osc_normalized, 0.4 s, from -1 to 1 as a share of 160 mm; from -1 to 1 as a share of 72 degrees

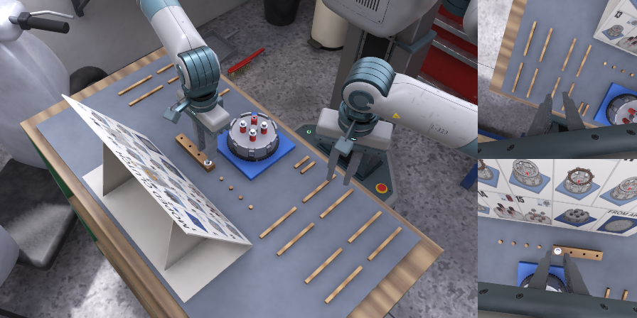R 617 3 84, 0 0 -100, -1 -100 0, 26. L 488 288 160, 0 0 -100, 50 -87 0, 24. Camera 976 531 909, -39 -45 -81, -75 66 -1

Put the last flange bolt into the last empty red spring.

[0.004, -0.010, -0.168, 0.000, 0.000, 0.000, 0.59, 0.000, 0.000, 0.000, 0.000, 0.000, 0.000, 0.63]
